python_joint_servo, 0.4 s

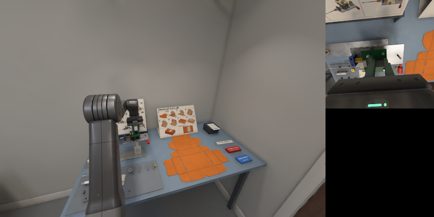R joints 27 43 58 0 78 -3, 565 -335 213, 0 0 -100, -41 -91 0, 23. Torso joints 416. Camera -96 -60 707, 71 -58 -40, -63 -78 0
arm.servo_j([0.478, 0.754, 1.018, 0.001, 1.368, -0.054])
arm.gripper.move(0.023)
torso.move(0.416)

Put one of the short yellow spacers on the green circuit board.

arm.servo_j([0.476, 0.750, 1.013, 0.001, 1.378, -0.054])
arm.gripper.move(0.034)
